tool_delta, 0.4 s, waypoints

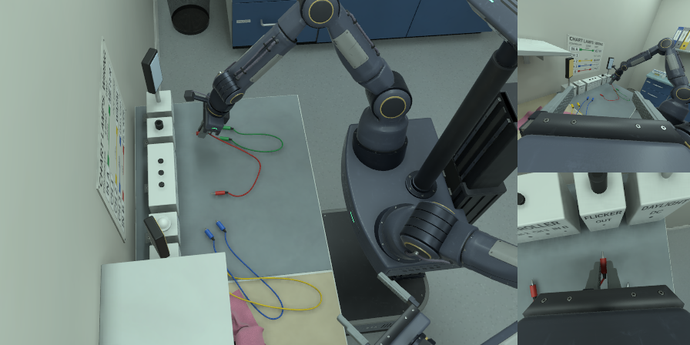R -117 1288 861, -37 93 -2, -6 0 100, 11. L 252 1014 283, -68 7 73, 72 -12 68, 110. Base. Camera 1348, 4 87 49, 100 -4 0

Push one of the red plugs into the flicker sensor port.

R523511528503500493489 L500499500500500500500 B500499500
